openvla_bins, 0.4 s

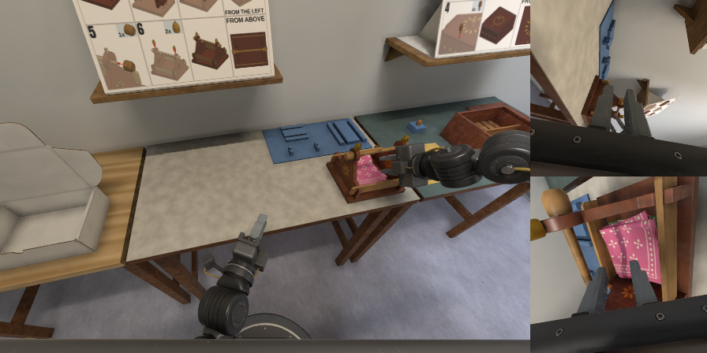R 374 -36 662, -16 -7 98, 17 98 10, 30. L -8 116 546, 34 -66 67, 3 -70 -71, 15. Base. Head 0 50. Camera 598, 0 -64 -77

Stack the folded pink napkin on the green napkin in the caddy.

131 129 110 127 128 128 81 128 128 128 128 128 128 98 128 128 128 128 128
